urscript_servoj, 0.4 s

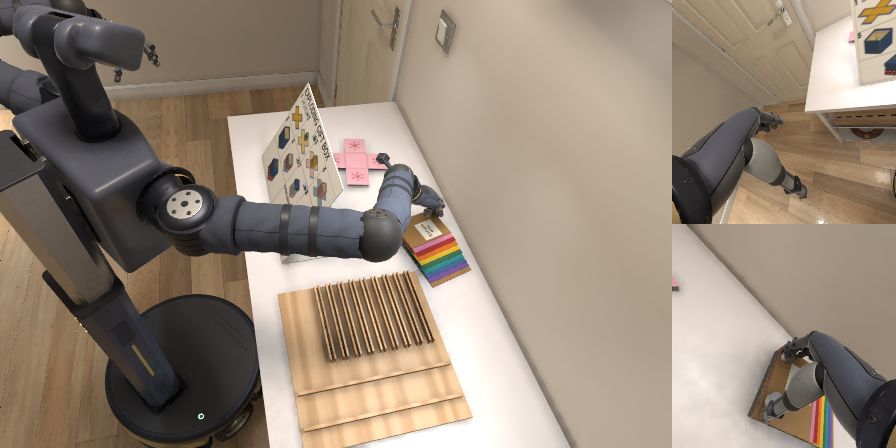R joints 98 57 -122 87 57 -47 72, 627 -402 57, 0 0 -100, 93 -37 0, 96, tips 15 -11 123, 21 102 126, 4 103 126, -13 103 121, -27 100 104. L joints 60 124 -41 142 101 -58 30, 317 374 283, 0 0 -100, -100 0 0, 96, tips 15 12 123, 21 -106 124, 4 -106 125, -13 -107 122, -28 -104 102. Torso joints 661. Base. Camera -168 -729 1002, 50 38 -78, 66 -75 6
servoj([1.7152, 0.9906, -2.1260, 1.5222, 0.9963, -0.8126, 1.2569]) # right
rq_move(0) # right
set_thumb([0.015, -0.011, 0.123]) # right
set_index([0.021, 0.102, 0.126]) # right
set_middle([0.004, 0.103, 0.126]) # right
set_ring([-0.013, 0.103, 0.121]) # right
set_little([-0.027, 0.100, 0.104]) # right
servoj([1.0555, 2.1696, -0.7084, 2.4794, 1.7686, -1.0184, 0.5240]) # left
rq_move(0) # left
set_thumb([0.015, 0.012, 0.123]) # left
set_index([0.021, -0.106, 0.124]) # left
set_middle([0.004, -0.106, 0.125]) # left
set_ring([-0.013, -0.107, 0.122]) # left
set_little([-0.028, -0.104, 0.102]) # left
set_torso([0.661])
set_base([0.000, 0.000, 0.0000])

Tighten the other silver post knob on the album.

servoj([1.7033, 0.9523, -2.1129, 1.5041, 0.9997, -0.8245, 1.2719]) # right
rq_move(38) # right
set_thumb([0.015, -0.003, 0.125]) # right
set_index([0.020, 0.099, 0.126]) # right
set_middle([0.005, 0.100, 0.126]) # right
set_little([-0.028, 0.102, 0.104]) # right
servoj([1.0557, 2.1697, -0.7097, 2.4784, 1.7689, -1.0179, 0.5226]) # left
set_base([0.000, 0.000, 0.0005])
